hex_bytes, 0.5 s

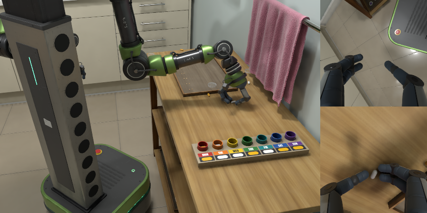R 286 721 1092, 0 100 0, -78 0 62, 19, tips 0 -18 130, 12 18 131, -12 18 131. L -459 795 1458, 15 94 31, -43 34 -84, 49, tips 0 34 146, 12 -33 147, -12 -33 147. Base. Camera 1482, -1 55 83, 100 3 0

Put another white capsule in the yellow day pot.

800800800800800800FB380086F7F88007817F580078F7F58008008008008008009B9800800800800800800800800800800800800
